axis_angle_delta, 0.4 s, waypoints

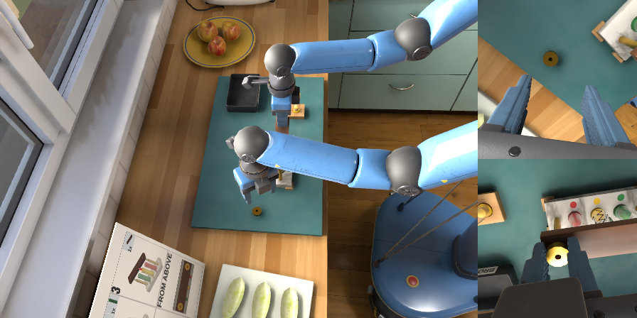R 617 18 142, 0 0 -100, -18 98 0, 24. L 629 253 134, 0 0 -100, -76 -64 0, 56. Camera 457 695 1066, 23 -48 -85, -96 -26 -11

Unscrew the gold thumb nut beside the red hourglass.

right position: 0.1 0.0 -0.1; rotation: 0.02 -0.01 -1.00 0.4; gripper: 3.5
left position: 0.1 0.0 0.0
